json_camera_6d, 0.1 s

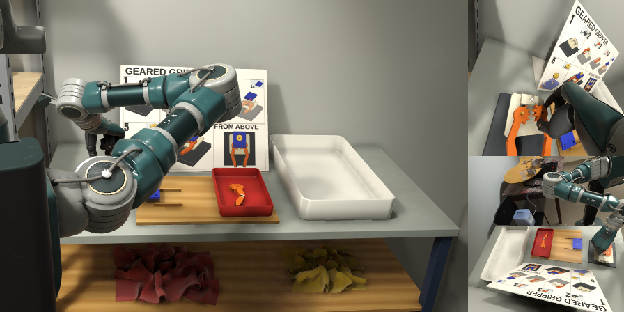R -330 9 1324, -6 90 43, 40 -37 84, 15, tips 15 25 124, 15 67 125, 7 45 64, -10 43 56, -22 42 51. Base. Camera 656, 7 -91 -41
{"arm": {"position": [-0.330, 0.009, 1.324], "rotation": [-0.913, -0.225, 0.340, 0.403, -0.372, 0.837], "gripper": 0.015, "thumb": [0.015, 0.025, 0.124], "index": [0.015, 0.067, 0.125], "middle": [0.007, 0.045, 0.064], "ring": [-0.010, 0.043, 0.056], "little": [-0.022, 0.042, 0.051]}, "base": [0.000, 0.000, 0.000]}

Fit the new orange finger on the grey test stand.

{"arm": {"position": [-0.330, 0.010, 1.324], "rotation": [-0.901, -0.213, 0.378, 0.432, -0.355, 0.829], "gripper": 0.000, "thumb": [0.016, 0.032, 0.123], "index": [0.016, 0.060, 0.124], "middle": [0.007, 0.045, 0.063], "ring": [-0.011, 0.043, 0.056], "little": [-0.022, 0.042, 0.051]}, "base": [0.000, 0.000, 0.000]}
